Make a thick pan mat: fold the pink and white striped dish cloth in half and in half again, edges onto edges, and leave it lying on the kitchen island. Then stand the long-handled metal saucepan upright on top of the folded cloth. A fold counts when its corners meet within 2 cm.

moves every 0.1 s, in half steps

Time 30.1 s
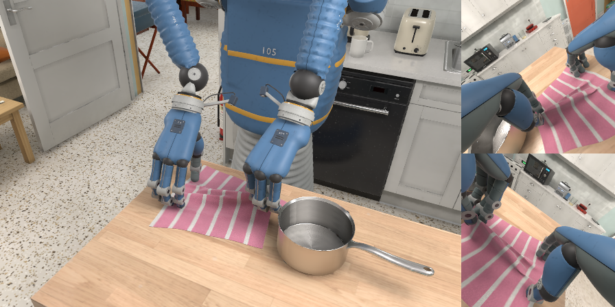C534 R469677469500600500465500406092t527516698i537634700m507634699r478634694e438528564 L522667446500600501556499583000t526438698i536416701m508419698r478419694e575505514

hold
R501488506t500508500i500492500m500492500r500492500
R501472506t500512500i500488500m500488500r500488500
R501464506t500512500i500488500m500488500r500488500
R498466502t500510500i500489500m500489500r500489500
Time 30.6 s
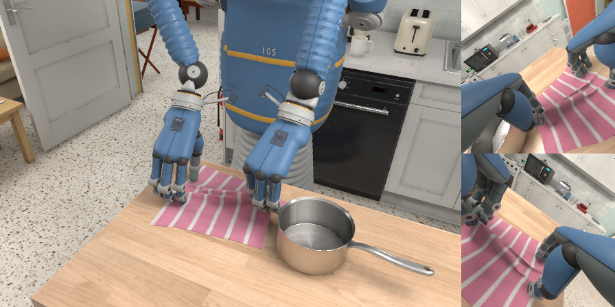C534 R469674469501600500465500406070t527526698i537623700m507622699r478623694e439526565 L522667446500600501556499583000t526438698i536416701m508419698r478419694e575505515

R498478500t500508500i500495500m500495500r500494500
R496490496t500502500i500496500m500496500r500496500
R493494491t500502500i500498500
R493496489t500503500i500497500
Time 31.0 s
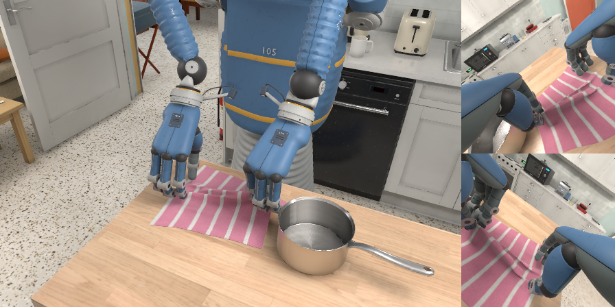C534 R469672469501600501465501406058t527532698i537616700m507616699r478616694e439524565 L522667446500600501556499583000t526438698i536416701m508419698r478419694e575505515

R493498493t501515498i500491499m500495499
R498500498t500503500i500499500m500499500
R498504502t499497500i500503500m500501500
R500506504
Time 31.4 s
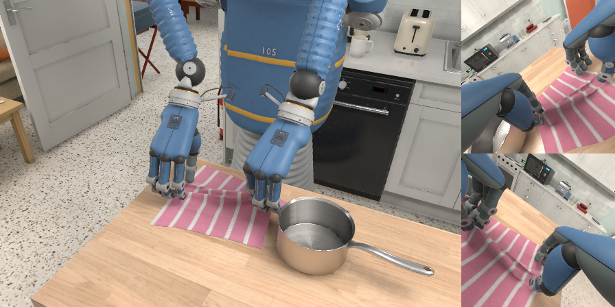C534 R468672467501600501465501406050t527538698i537613699m507614699r478616694e440524565 L522667446500600501556499583000t526438698i536416701m508419698r478419694e575505515

hold
hold
hold
hold
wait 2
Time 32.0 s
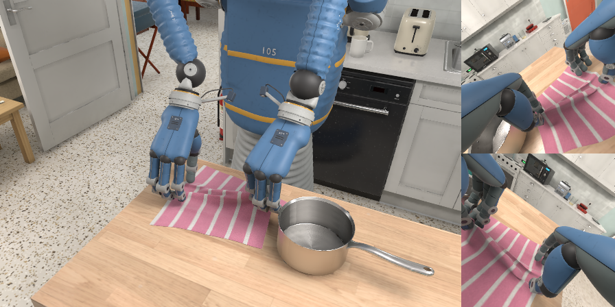C534 R468673467501600501465501406055t526535698i537616699m507615699r478616694e439525565 L522667446500600501556499583000t526438698i536416701m508419698r478419694e575505515

hold
R498502504
R498514504
R498522504500500502500
R500524504
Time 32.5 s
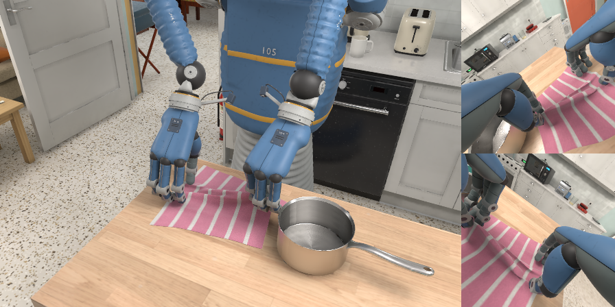C534 R468675468500600501465501406055t526535698i537616699m507615699r478616694e439527564 L522667446500600501556499583000t526438698i536416701m508419698r478419694e575505515

R500518504
R500510504
R501508506
hold
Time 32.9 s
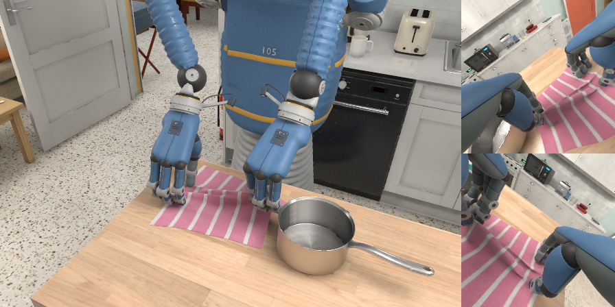C534 R468677467500600500465500406055t526535698i537615699m507615699r478616694e439528563 L522667446500600501556499583000t526438698i536416701m508419698r478419694e575505515

Ri500500501
R500506504t500499501m500500501
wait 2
Rt501500500i500502500
Rm500501500
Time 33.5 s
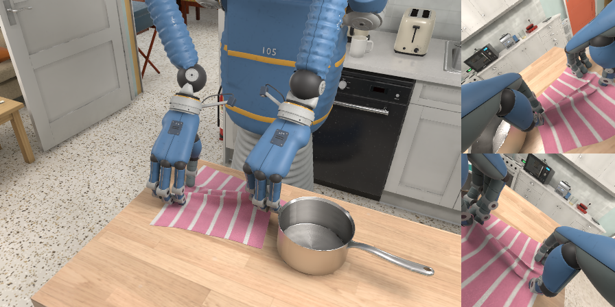C534 R468676467500600500465500406055t526534698i537614699m507615700r478616694e439528563 L522667446500600501556499583000t526438698i536416701m508419698r478419694e575505514

hold
Ri500503501
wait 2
Rt500504500i500498500m500497500r500496500
Rt500505500i500495500m500495500r500494500
